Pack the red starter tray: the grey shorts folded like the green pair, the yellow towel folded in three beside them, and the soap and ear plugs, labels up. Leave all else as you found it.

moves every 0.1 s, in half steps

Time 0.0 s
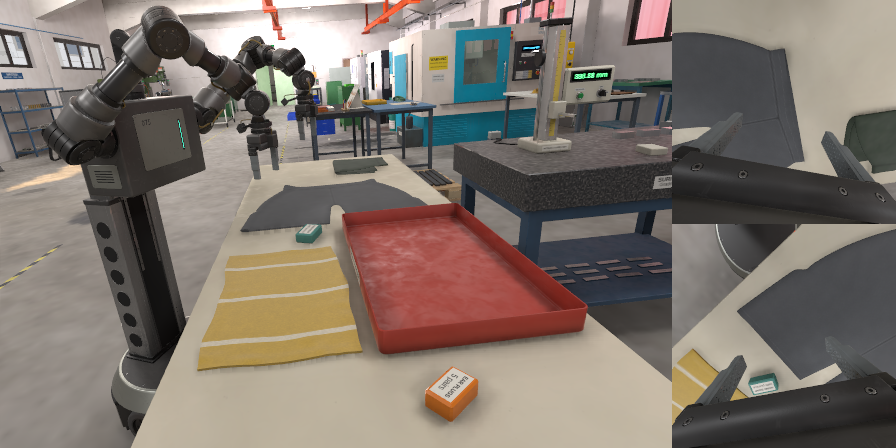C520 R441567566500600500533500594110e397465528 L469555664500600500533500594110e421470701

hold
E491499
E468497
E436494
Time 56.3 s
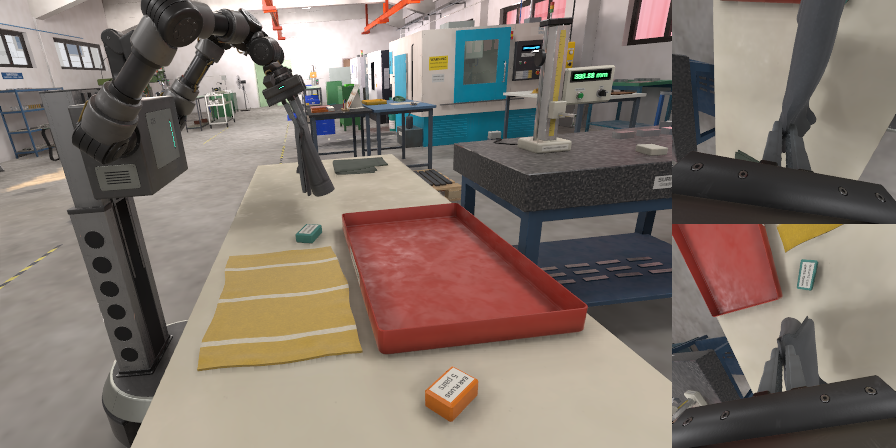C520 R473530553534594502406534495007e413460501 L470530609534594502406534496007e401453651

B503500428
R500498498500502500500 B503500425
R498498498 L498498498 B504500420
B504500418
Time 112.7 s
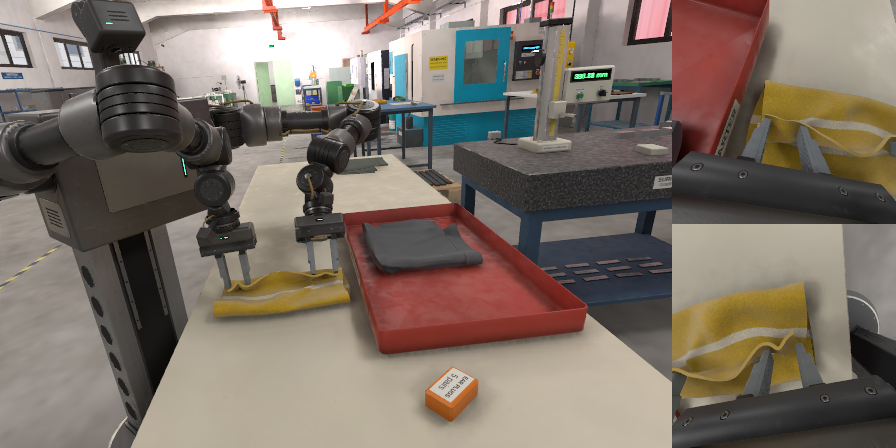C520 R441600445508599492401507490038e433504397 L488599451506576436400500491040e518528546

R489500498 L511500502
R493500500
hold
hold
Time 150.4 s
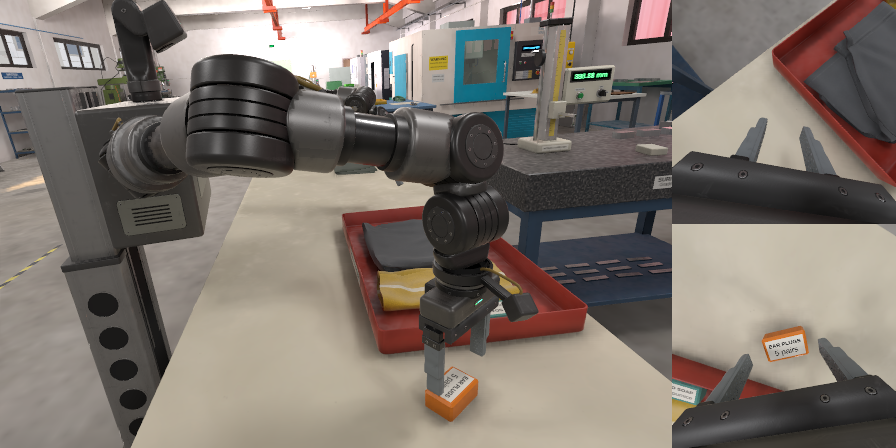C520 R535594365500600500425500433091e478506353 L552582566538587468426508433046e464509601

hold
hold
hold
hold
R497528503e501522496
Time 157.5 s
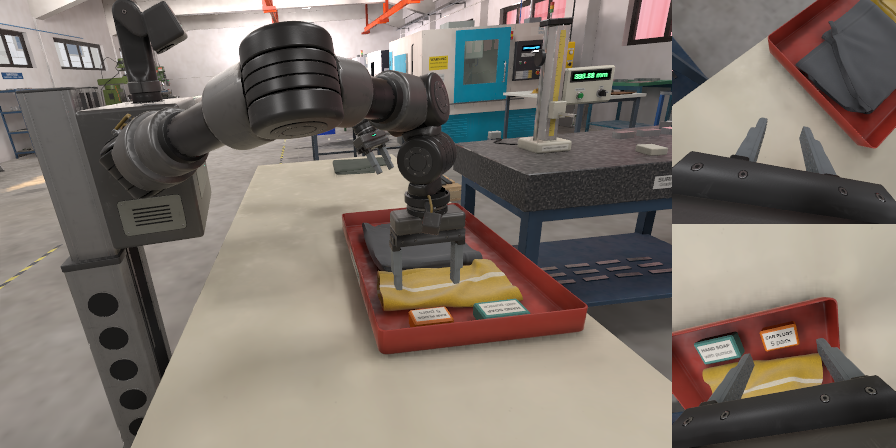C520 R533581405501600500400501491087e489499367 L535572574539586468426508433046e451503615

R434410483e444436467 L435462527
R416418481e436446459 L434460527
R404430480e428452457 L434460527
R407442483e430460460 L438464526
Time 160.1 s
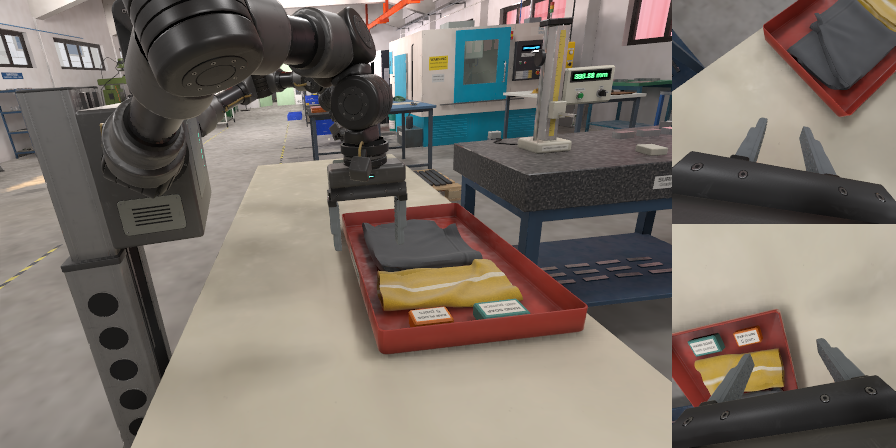C520 R510561401500600500400500491087e470484355 L518562581538586468426508433046e433498626

done
